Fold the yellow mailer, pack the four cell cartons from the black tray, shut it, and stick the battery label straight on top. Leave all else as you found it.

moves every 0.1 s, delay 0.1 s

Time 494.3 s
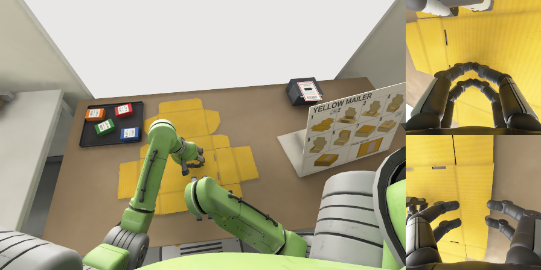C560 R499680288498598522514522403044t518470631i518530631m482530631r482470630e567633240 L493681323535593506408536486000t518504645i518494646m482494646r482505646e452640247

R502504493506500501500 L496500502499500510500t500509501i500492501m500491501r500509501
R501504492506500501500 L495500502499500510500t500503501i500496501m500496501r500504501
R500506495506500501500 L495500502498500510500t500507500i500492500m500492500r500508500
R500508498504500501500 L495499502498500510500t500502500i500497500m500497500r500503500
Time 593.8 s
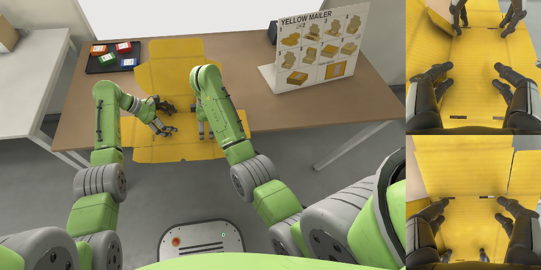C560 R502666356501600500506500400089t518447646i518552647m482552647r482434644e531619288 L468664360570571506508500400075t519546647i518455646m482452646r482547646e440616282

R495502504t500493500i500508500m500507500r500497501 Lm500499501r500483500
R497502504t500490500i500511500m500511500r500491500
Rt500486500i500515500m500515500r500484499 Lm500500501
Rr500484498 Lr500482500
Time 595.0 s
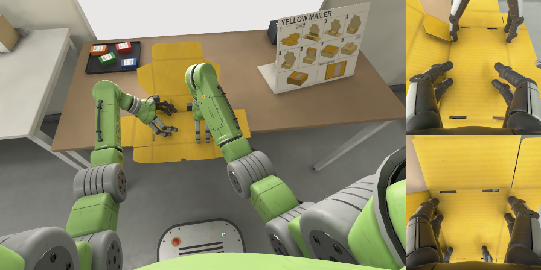C560 R499667357500600499507499400126t518429646i518572647m482571647r482428647e530619289 L468664360570571506509500400075t519546647i518455646m482452646r482547646e440616282

Lm500506501
Rr500490495
Rr500491495 Lm500507501r500481500
hold
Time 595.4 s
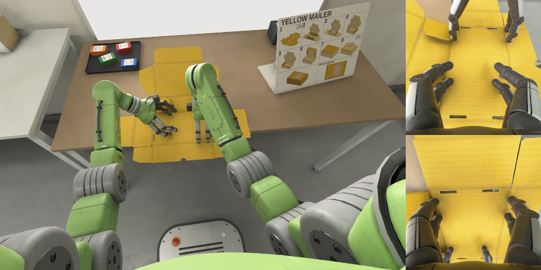C560 R499666357500600500507500400126t518429646i518572647m482571647r482427646e530619289 L468664360570571506509500400075t519546647i518455646m482452647r482547647e440616282

Rr500492496 Lm500507501
Rr500493497 Lr500480499
Rr500494498 Lm500508500
R500501502r500495498
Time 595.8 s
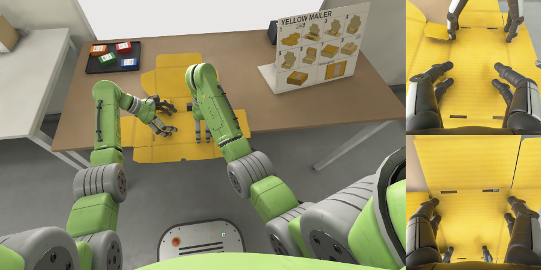C560 R499666358500600500507500400126t518429646i518572647m482571647r482425645e530619289 L468664360570571506509500400075t519546647i518455646m482452647r482547647e440616282

Rr500496498 Lm500509500
Rr500497499 Lr500479499
R499500500t500503500i500497500m500497500r500504501 Lm500510500
R498494493t500505500i500495500m500495500r500508501
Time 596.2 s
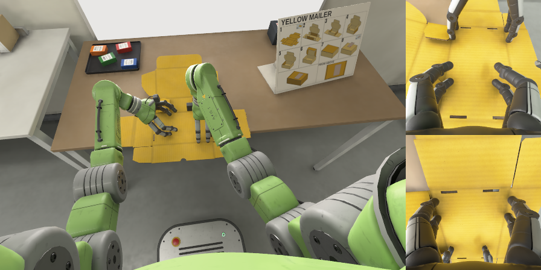C560 R499666358500600500507500400126t518429646i518571647m482571647r482425645e530619289 L468664360570571506509500400075t519546647i518455646m482452647r482547647e440616282

R496489485501499500500m500495500 Lm500511500
R496487479505499500500t500503500i500496500m500496500r500507501 Lr500478499
R496487477509500500500t500505500i500493500m500496500r500507501
R495488476511500501500t500508500i500496500m500496500 Lm500511500
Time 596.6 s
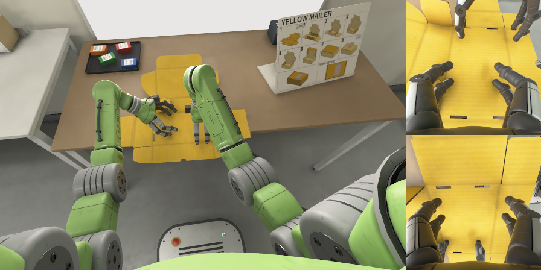C560 R498662352500600504507504400116t518434647i518566647m482565647r482434646e531619283 L468664360570571506509500400075t519546647i518455646m482453646r482547647e440616281

R494490475511500501500t500509500i500494500m500493500r500508500 Lr500477498
R494497471514500501500t500508500i500491500m500490500r500510500 Lm500512500
R494504467517500501500t500506500i500489500m500489500r500506500 Lr500477498
R494508464518500501500t500506500i500490500m500490500r500505500
